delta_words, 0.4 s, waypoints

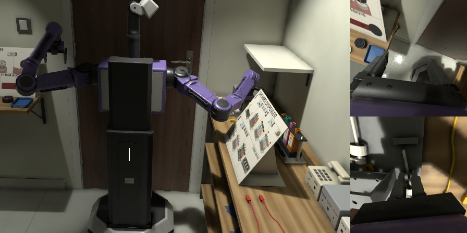R 435 795 1896, -4 98 18, 16 19 -97, 18. L -638 576 1956, -15 90 41, 97 7 22, 94. Base. Camera 828, 2 41 91, 100 -5 0

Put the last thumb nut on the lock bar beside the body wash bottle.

R right 6 up 30 near 8 tipnear 8 cw 5 tipright 5 open 5 L right 0 B500500500
